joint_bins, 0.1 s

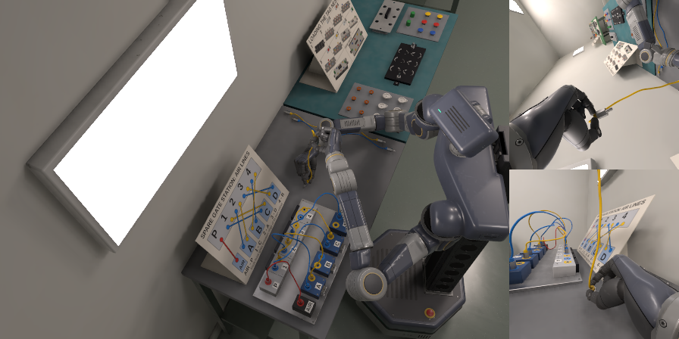R joints 61 43 -76 80 113 -57 -41, 511 -103 35, -8 74 -67, 73 50 47, 1, tips 15 35 124, 16 57 126, 7 44 64, -10 41 57, -22 41 52. L joints 40 98 -65 105 -71 28 97, 479 -64 394, 80 -56 -21, 55 83 -9, 0, tips 17 -36 107, 19 -54 108, 7 -45 63, -10 -43 55, -22 -42 51. Torso joints 545. Base. Camera 416 885 1633, 16 -53 -83, -98 -14 -11

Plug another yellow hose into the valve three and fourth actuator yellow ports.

128 129 128 129 128 128 130 0 128 128 128 128 128 128 128 128 128 128 128 128 128 128 128 128 128 128 128 128 128 128 0 128 128 128 128 128 128 128 128 128 128 128 128 128 128 128 128 128 128 128
